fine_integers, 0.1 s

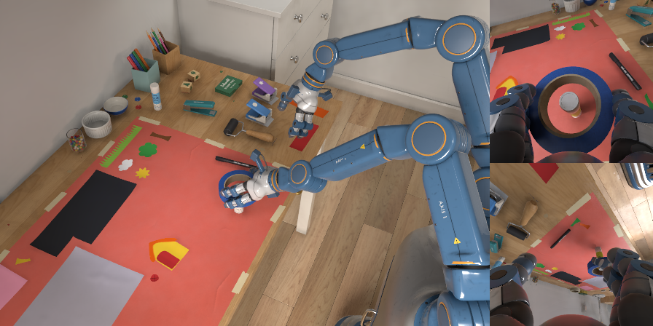R 557 -273 946, 31 27 -91, -69 73 -2, 90, tips 0 -57 116, 15 55 118, -15 56 118. L 600 -58 863, 80 -5 -60, -14 -98 -10, 101, tips 0 62 119, 15 -56 121, -15 -66 119. Camera 251 677 1821, 29 -62 -73, -90 -43 1
55727,-27304,94613,-10150,25369,1956,8950,0,-5677,11620,1478,5512,11767,-1498,5555,11769,60021,-5774,86319,-27690,2693,-13944,10079,0,6240,11874,1521,-5571,12123,-1520,-6626,11853

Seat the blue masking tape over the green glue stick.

55719,-27326,94615,-10150,25369,1959,8991,0,-5702,11617,1479,5549,11763,-1498,5592,11765,59940,-5700,83326,-27559,2682,-14154,8574,0,5537,12050,1521,-5558,12123,-1321,-5559,12153
